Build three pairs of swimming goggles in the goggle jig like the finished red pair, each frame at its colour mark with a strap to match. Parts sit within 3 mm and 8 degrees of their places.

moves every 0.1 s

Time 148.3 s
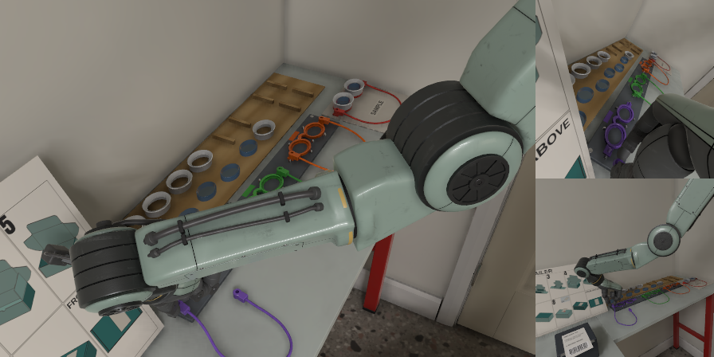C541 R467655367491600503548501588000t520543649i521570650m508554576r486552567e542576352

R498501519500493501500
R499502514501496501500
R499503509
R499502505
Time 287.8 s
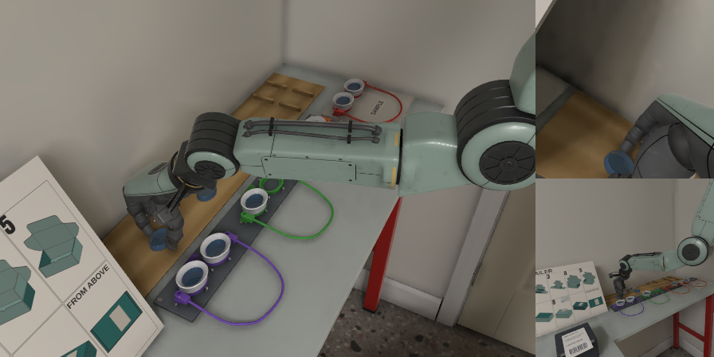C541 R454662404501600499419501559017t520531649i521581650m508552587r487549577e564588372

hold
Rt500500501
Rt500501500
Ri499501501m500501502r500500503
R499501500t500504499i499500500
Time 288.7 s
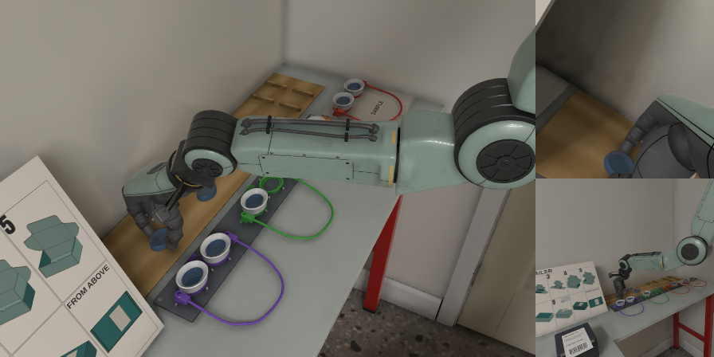C541 R454662404502600499419503559017t520531649i520581650m508552588r487548578e564588372

Rt500507499i500497499m500500496r500500496
R499501500t501507499i500495499r500500496
Rm500500496r500500496
R500500500m500500496r500500497
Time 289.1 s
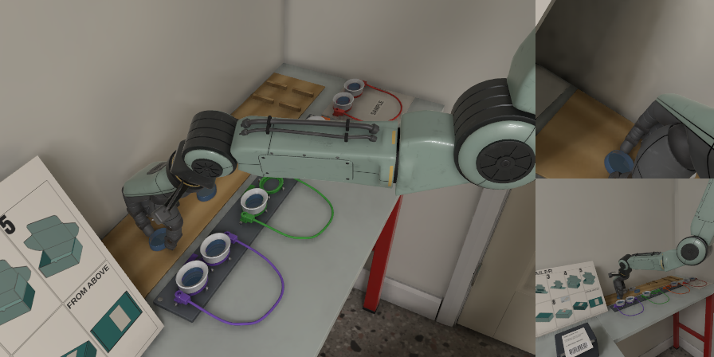C541 R454662404502600499419502559015t519533648i520580649m508552585r487548576e564588372

Rt500505499m500500496r500500497
R500499501m500500496r500501497
R500492501
R502484504m500501497r500501498
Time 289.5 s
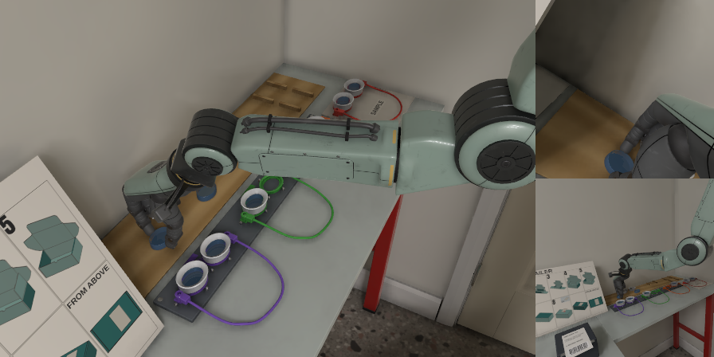C541 R454661404502600499419503559015t519533648i520581650m508552580r487549572e564588372

R511482512
R520485521500501499500r500501498
R526490526
R528496529500501500500
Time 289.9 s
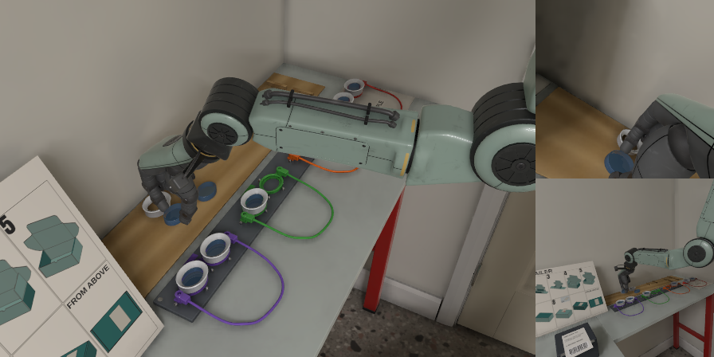C541 R460654410502600499420503560015t519533648i520581650m508553578r487550570e571590373

R529501531
R529502531500501500500
R529501531
R529500531500501499500
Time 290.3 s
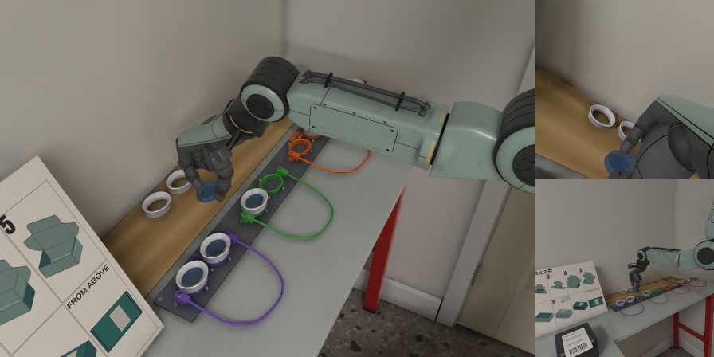C541 R475654426502600498420503561015t519533648i520581650m508553578r487550569e579592374

R529501530500502499500
R530501527
R535500517501501500500
R539500507
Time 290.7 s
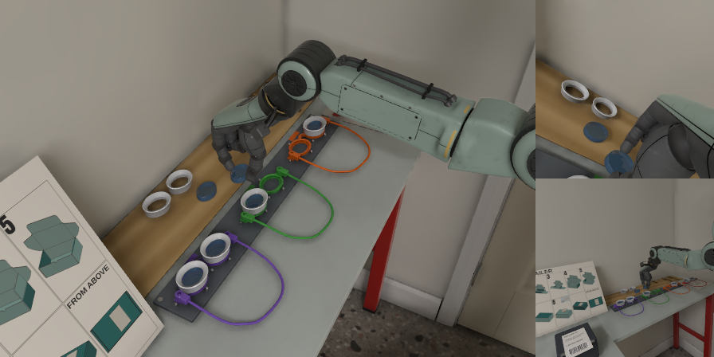C541 R489654437502600498422503562015t519533648i520581650m508553578r487550569e586593373

R533503502500501500500
R524508500500501499500
R513511501
R506510501
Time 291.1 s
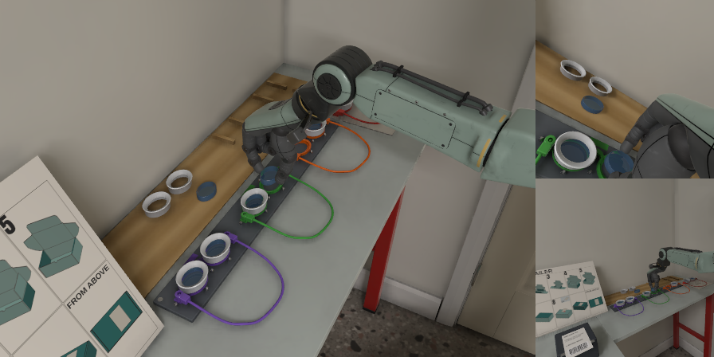C541 R500656437502600498422503563015t519533648i520581650m508553578r487550569e593594369

R502506500
hold
hold
hold
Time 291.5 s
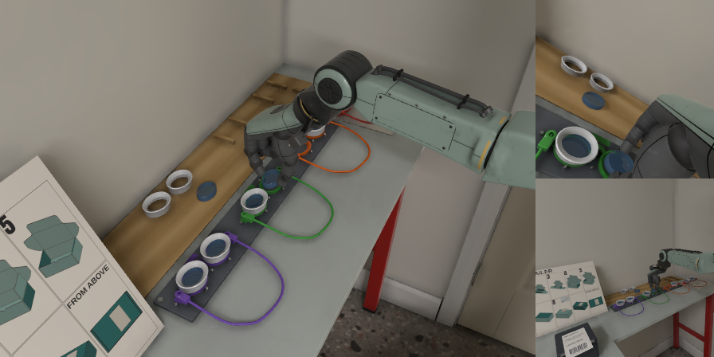C541 R501658438503600498422503563015t519533648i520581650m508553578r487550569e594594369

R500500500
R500501500
R500502500500500501500
R500502499
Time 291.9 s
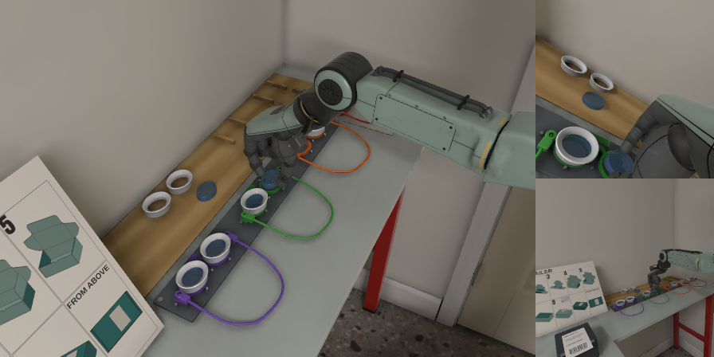C541 R500659438502600498422503563015t519533648i520581650m508553578r487550569e594594369

R501503499
R501503499
hold
R501503499
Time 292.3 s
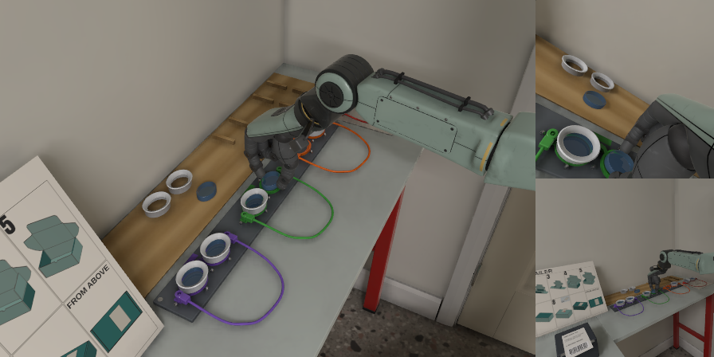C541 R501659437502600499422502563015t519533648i520581650m508553578r487550569e594594368

hold
R500499500500500500500
R500499500
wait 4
Rt500503499i500496499m500500501
Rt500501500i500499500m500500501
Rt500499500i500501500m500500499
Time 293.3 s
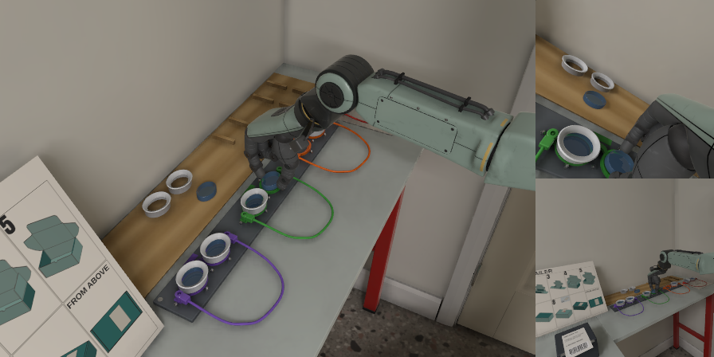C541 R501659437502600499422502563016t519533648i520582650m508553579r487550569e594594368

Rm500500499
Rt500499500i500501500
Rt500499500i500501500
Rt500497500i499503500
hold
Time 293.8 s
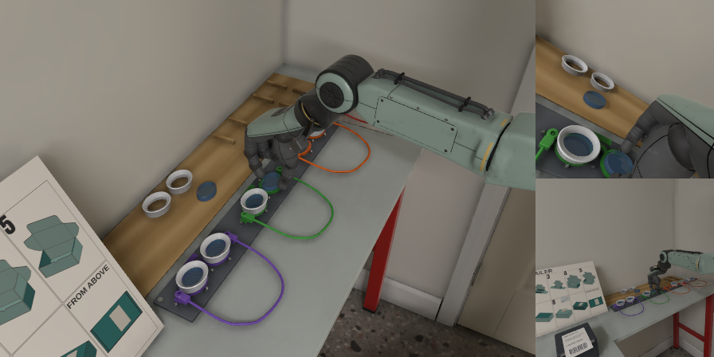C541 R501659437502600499422502563018t519531648i520584650m508553578r487550569e594594368

Rt501496500i500502500m500499505r500499505
Rm500499508r500499507
Rt500498500m500499509r500499507
Rm500500507r500499505
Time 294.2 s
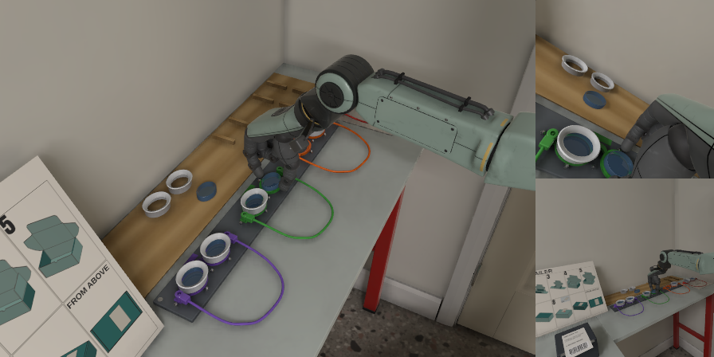C541 R501659437502600499422502563022t520528648i520586650m508552585r487549576e594594368

Rm500500503r500499503
Rm499501502r500499502
hold
R500499500r500500501
R500492500m500500501
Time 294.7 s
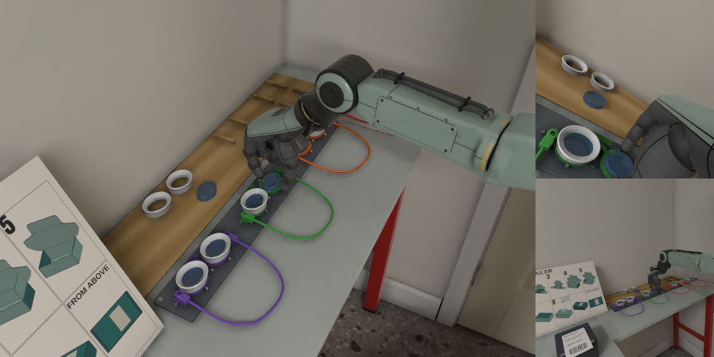C541 R501659437502600499422502563023t519527648i520586650m508553589r487548579e594594368

R498485500500501501500
R492484501498504503500
R485486501497508504500t500498500i499501500
R479492501497510505500
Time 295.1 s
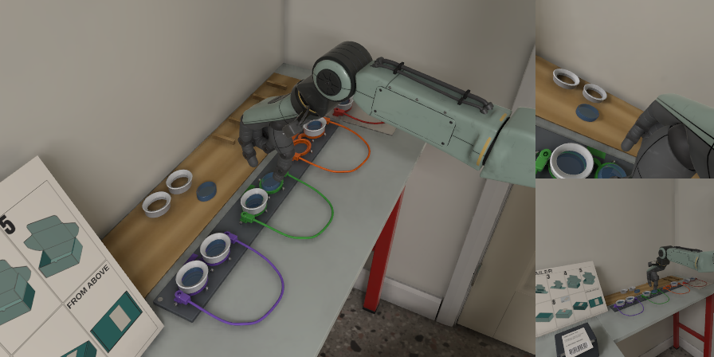C541 R497653438498600496427501568023t519527648i520586650m508552589r487548580e593594369

R476498501496511507500t500498500
R477500501496511507500t500498500i500502500
R478501501496511507500
R478501501496512507500t500497500i500502500
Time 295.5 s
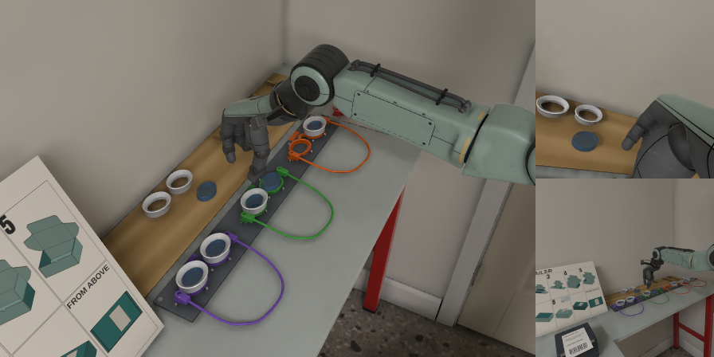C541 R486652438486599491439499579027t519525648i520588650m508552590r487548580e588593372

R479501501496512507500t500498500
R478501501497511507500t501497500i500502500
R478501501497511507500
R477501501496511507500t500497500i500503500
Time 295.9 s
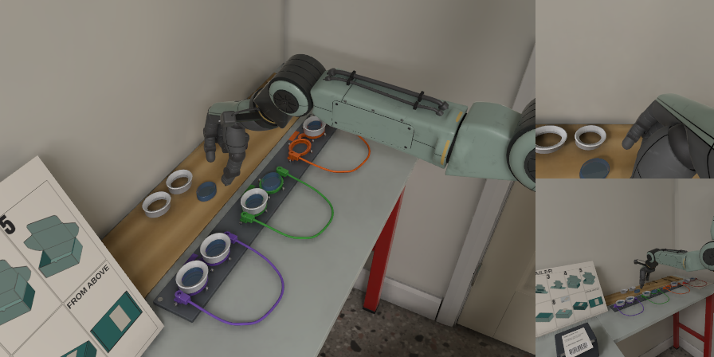C541 R477653438476596489453498588030t519522648i520590650m508552590r487548580e582592374

R477501501496511508500t500499500i500501500
R479501501496512507500t500497500i500503500
R480501501496511507500t500499500i500501500
R481503501497509506500t500498500i500502500
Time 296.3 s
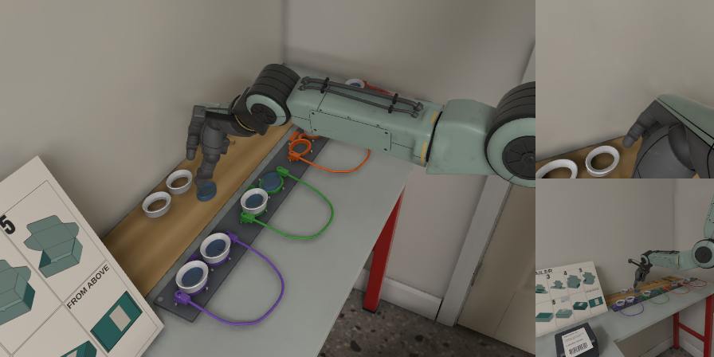C541 R466653439462592488471500596034t520519648i520593650m508552590r487548580e576591377

R485506501498508505500
R489506500499506504500
R494505499499504502500
R497502500
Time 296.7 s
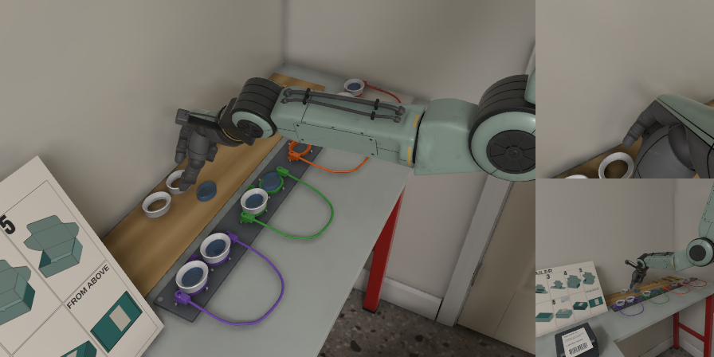C541 R460656439456589490480501598035t519519648i520594650m508552590r487548580e572590378

hold
hold
hold
R500501500
R499502501
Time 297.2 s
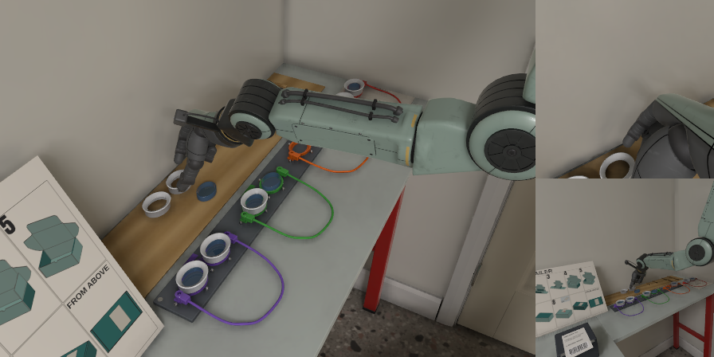C541 R460656439456589490480501598035t519519648i520594650m508552590r487548580e571589378

R498504502
R498505502
R498505501
R499505501
